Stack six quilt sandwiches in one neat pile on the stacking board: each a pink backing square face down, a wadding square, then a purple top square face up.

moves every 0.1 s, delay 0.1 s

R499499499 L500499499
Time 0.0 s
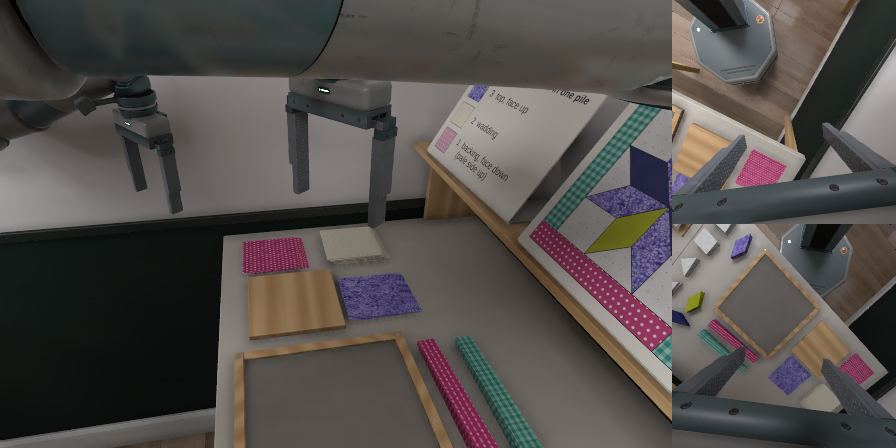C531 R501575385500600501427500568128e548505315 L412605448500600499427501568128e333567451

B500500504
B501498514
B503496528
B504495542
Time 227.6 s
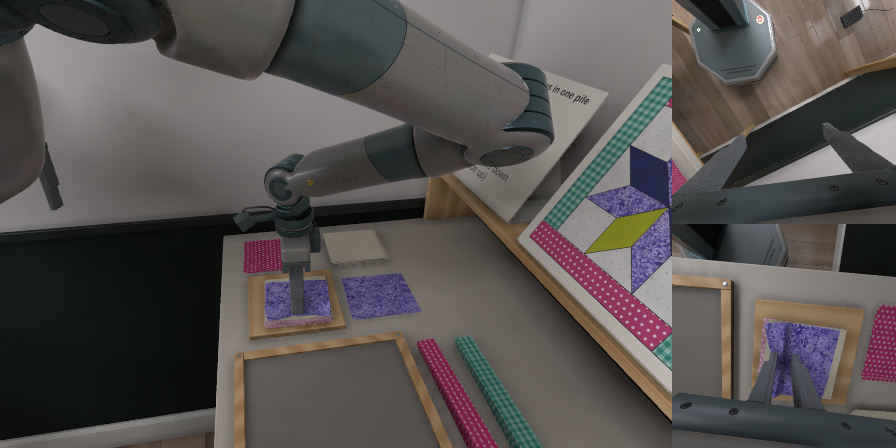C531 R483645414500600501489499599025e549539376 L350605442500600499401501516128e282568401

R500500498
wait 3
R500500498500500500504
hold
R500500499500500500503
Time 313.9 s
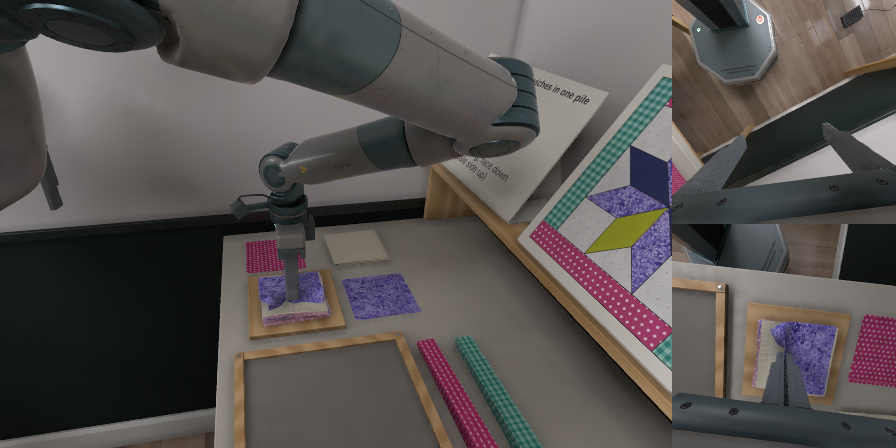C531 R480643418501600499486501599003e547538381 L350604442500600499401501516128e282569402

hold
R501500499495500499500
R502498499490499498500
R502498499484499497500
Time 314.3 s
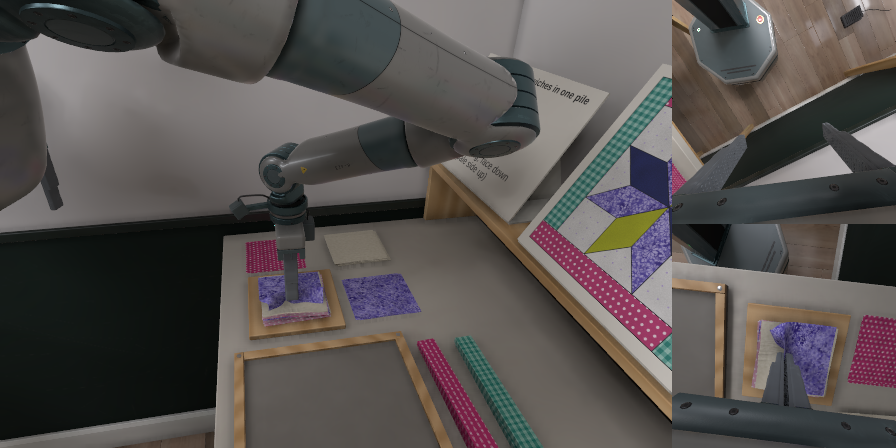C531 R480643418501600497486503599003e546538382 L350604442500600499401501516128e282569402

R502498499481500496500
R501499499483500497500
R500499499487500498500
R500500499
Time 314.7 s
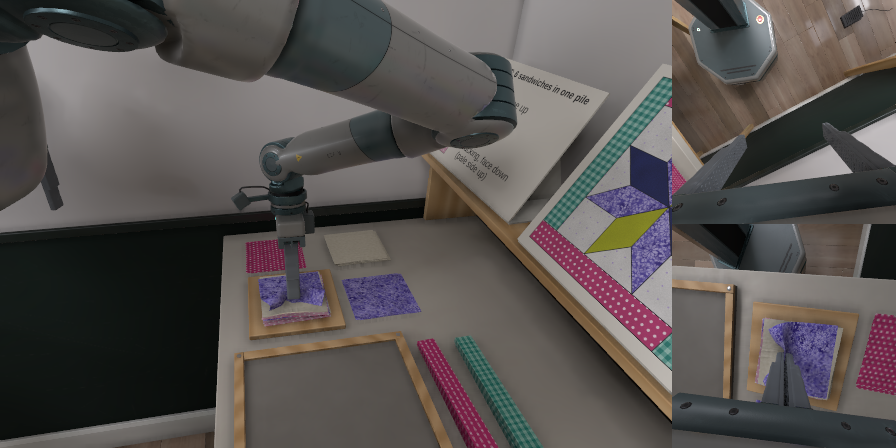C531 R481642418504598479486522597003e541538390 L349605442500600499401501516128e282569402

R500501500500500500500
R500503501507500501500
R500503501513500501500
R500502501511500501500
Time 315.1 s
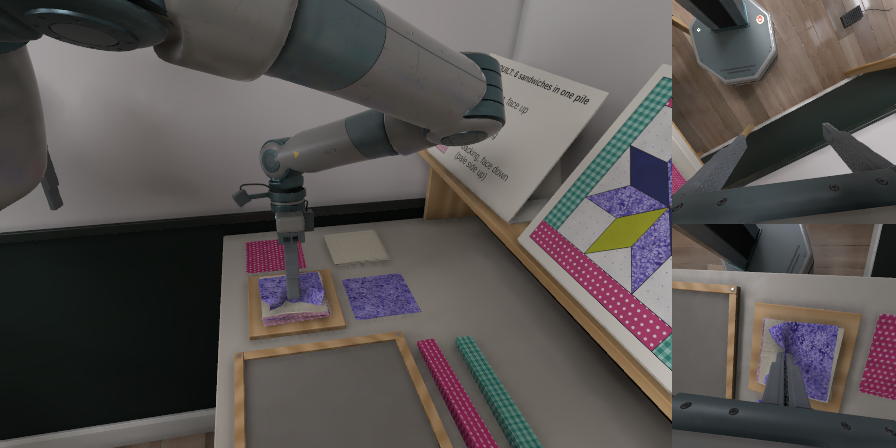C531 R481643418504598479486522597003e541538389 L349605442500600499401501516128e282569402

R500501500508500501500
hold
hold
hold
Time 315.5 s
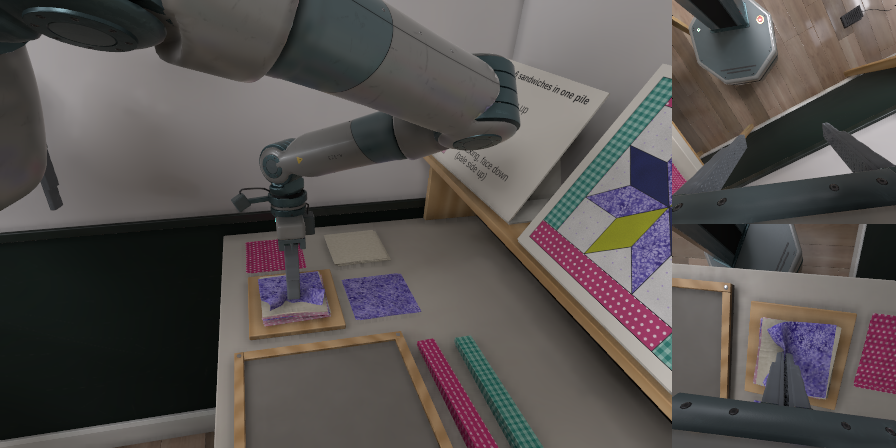C531 R481643419503599487485514598003e543538386 L349605442500600499401501516128e282569402

hold
R500501499503500500506
R500501499506501501500
R501501500508501501500
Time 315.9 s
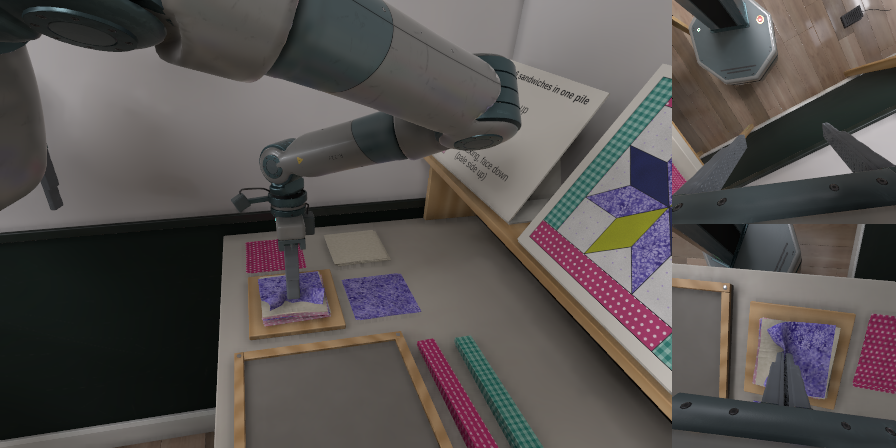C531 R481643419503599488485512598007e544538385 L349605442500600499401501516128e282569402

R501500500509500501500
R500500500509500501500
R499501499508500501500
R499500499505500501506
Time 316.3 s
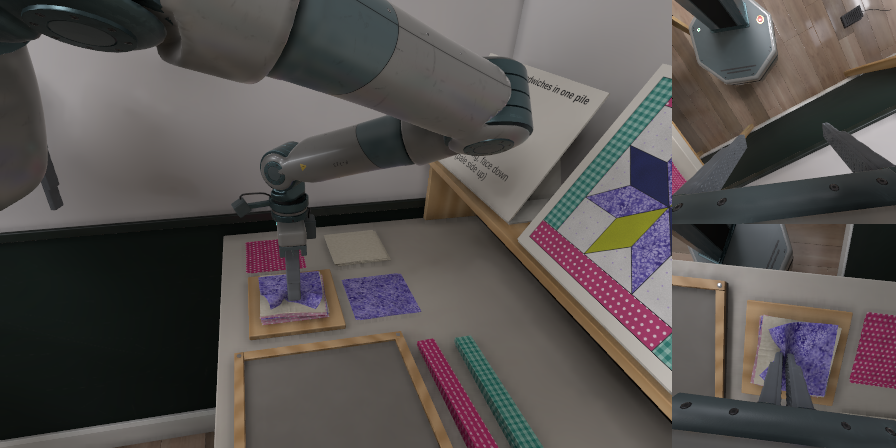C531 R481643419502600497486503599007e546539381 L350605442500600499401501516128e282569402

hold
R500499500501500500496
hold
hold
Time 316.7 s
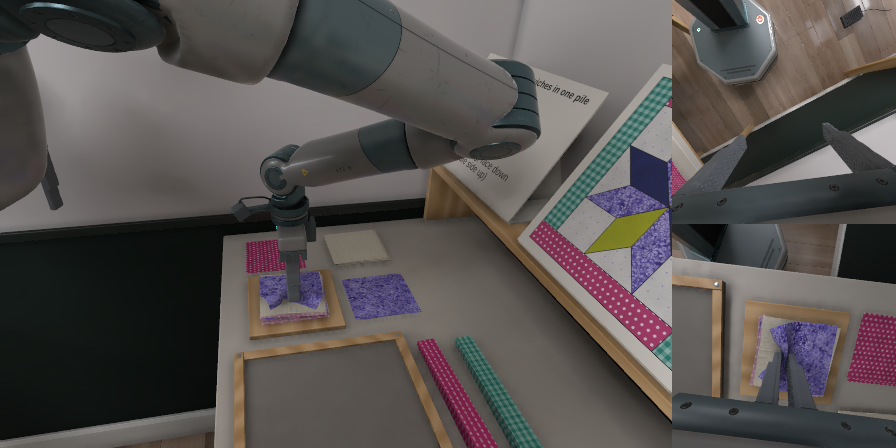C531 R481644419501600500486500599008e547539380 L350605442500600499401501516128e282569402

hold
hold
hold
hold
R501500499
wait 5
R500500499
hold
R500500498
hold
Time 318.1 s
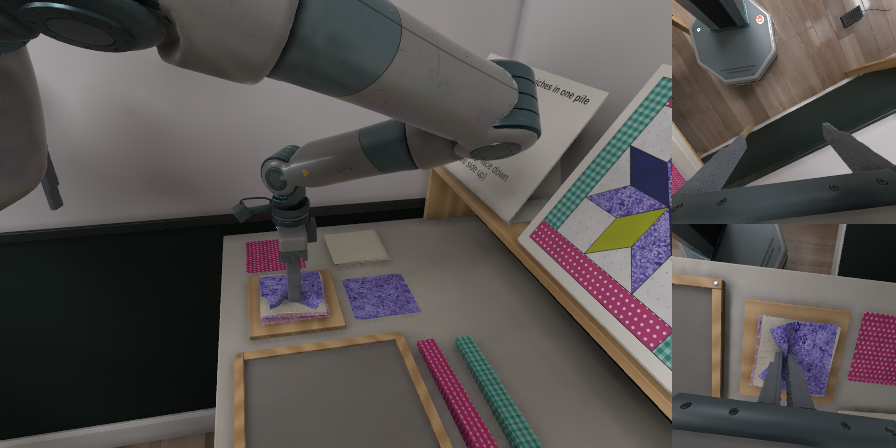C531 R481644419501600500486500599008e547539380 L350605442500600499401501516128e282569402

R499500498
R499501499
hold
R500501499
hold
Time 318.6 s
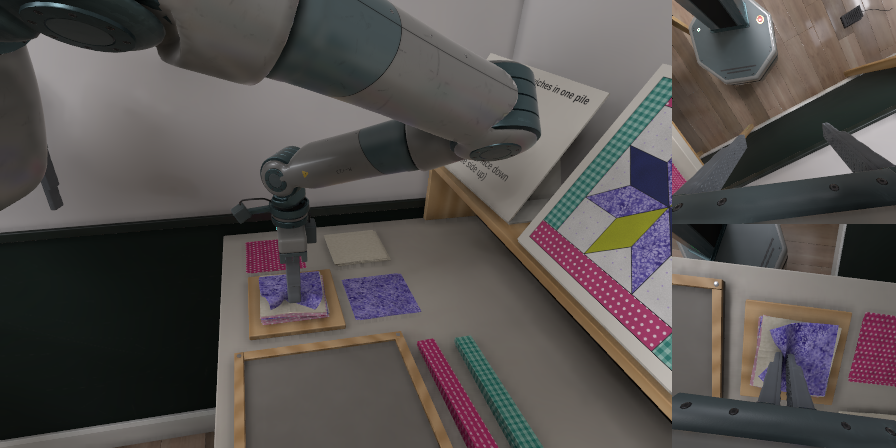C531 R481644419501600500486500599008e547539380 L350605442500600499401501516128e282569402

R500499499
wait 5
R500500499500500500503
R500500498
R500499498501500500503
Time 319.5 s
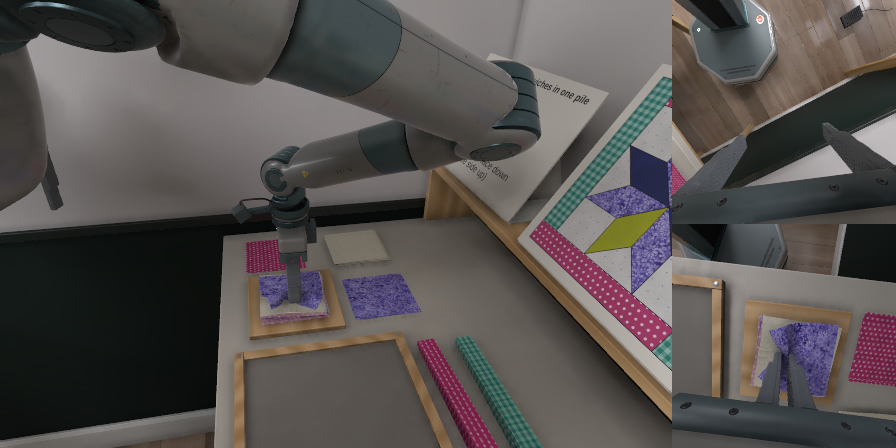C531 R481644419501600500486500599011e547539380 L350605442500600499401501516128e282569402

R500499498
R500499498500500500503
R501499498500500500500
R501499497500500500504
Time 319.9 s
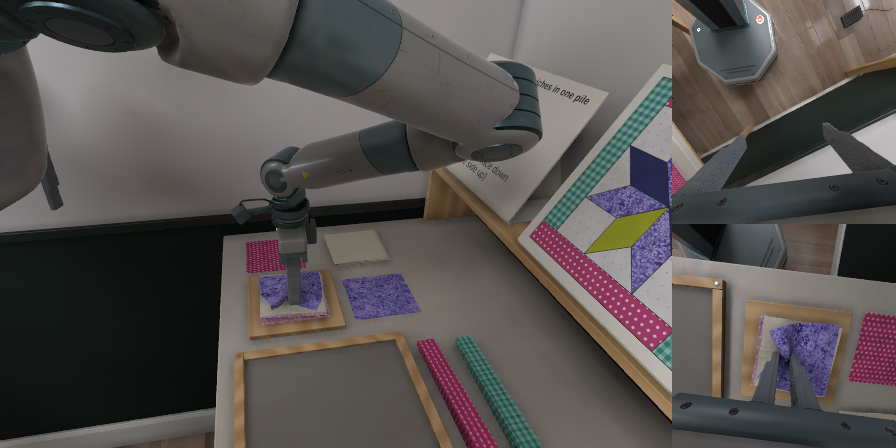C531 R481644418501600501486499599017e547539380 L350605442500600499401501516128e282569402

hold
R500500496
hold
hold
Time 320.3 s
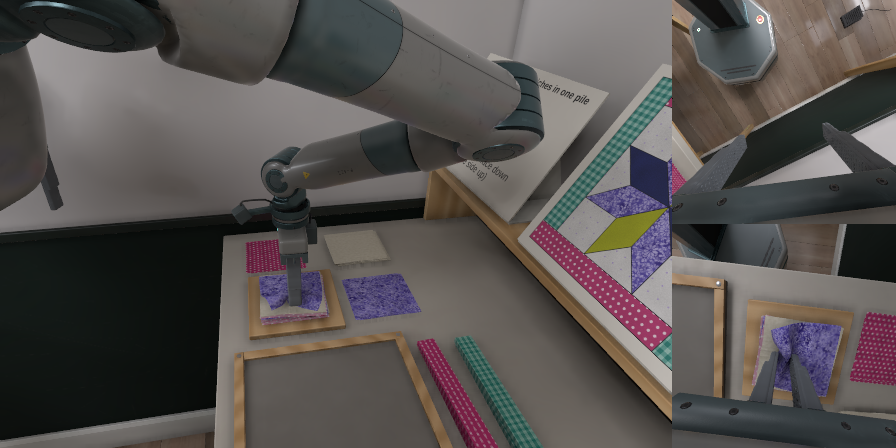C531 R481644418501600501486499599021e548539379 L350605442500600499401501516128e282569402

hold
R500499499500500500504
hold
R500499499500500500496
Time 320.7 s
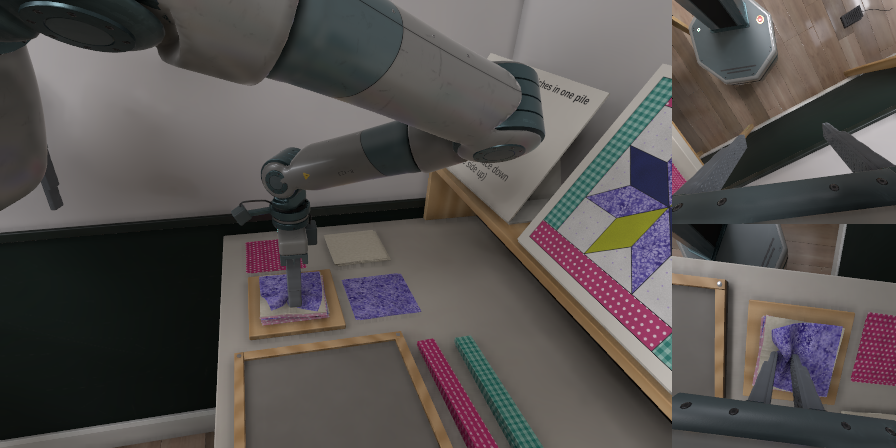C531 R481644418501600501486499599025e548539379 L350605442500600499401501516128e282569402

hold
hold
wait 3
R499500499500500500504
hold
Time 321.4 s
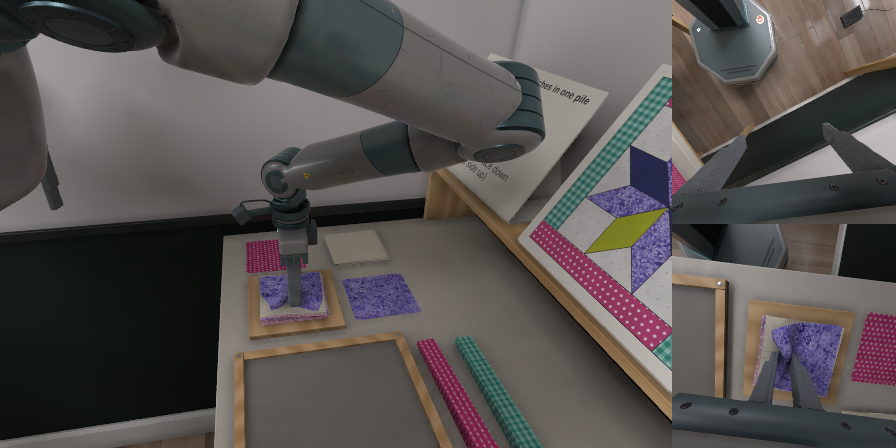C531 R481644418501600501486499599021e548539379 L350605442500600499401501516128e282569402

R499501499
R500501499500500500496
hold
hold
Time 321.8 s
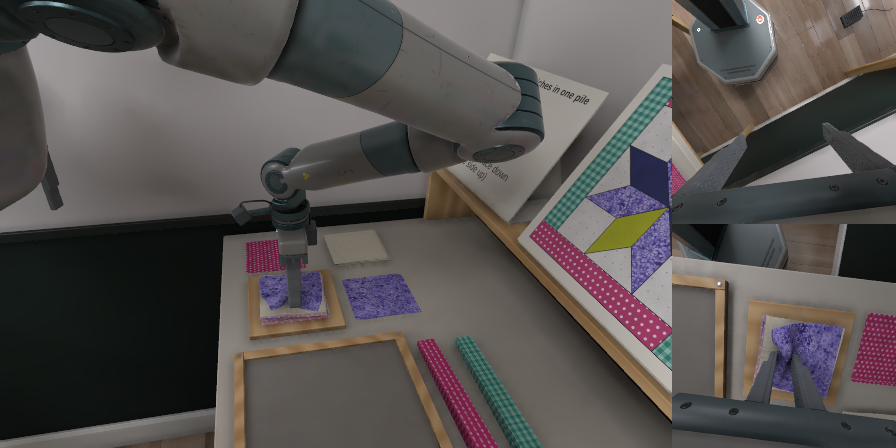C531 R481644418501600501486499599021e547539379 L350605442500600499401501516128e282569402

hold
R500501500
hold
R500501500500500500504
R500499499
hold
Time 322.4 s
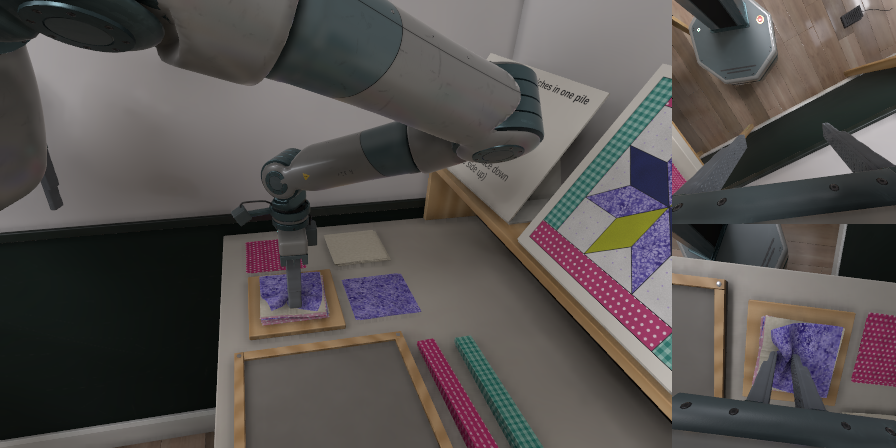C531 R481644418501600501486500599025e547539379 L350605442500600499401501516128e282569402

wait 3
R500500499500500500503
R500500499500500500497
hold
R500500498500500500505
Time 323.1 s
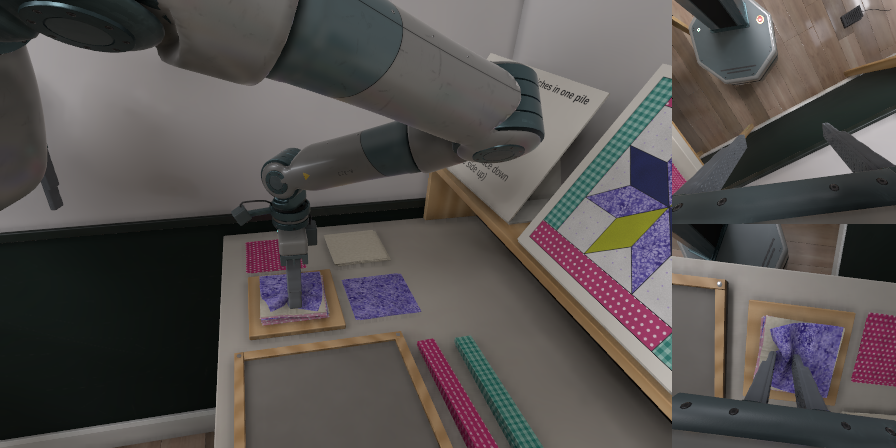C531 R481644418501600501486500599022e548539379 L350605442500600499401501516128e282569402

hold
R500500497500500500503
hold
R500500498500500500504
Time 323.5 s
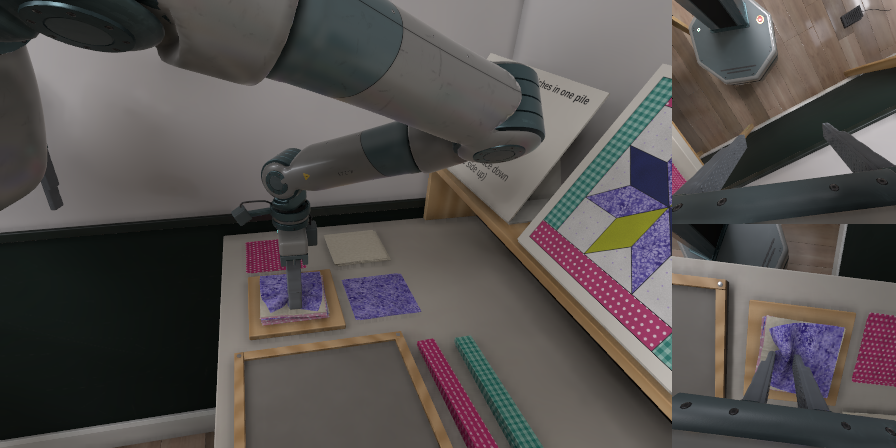C531 R481644417501600501486500599030e548539379 L350605442500600499401501516128e282569402

R500500497
hold
hold
hold
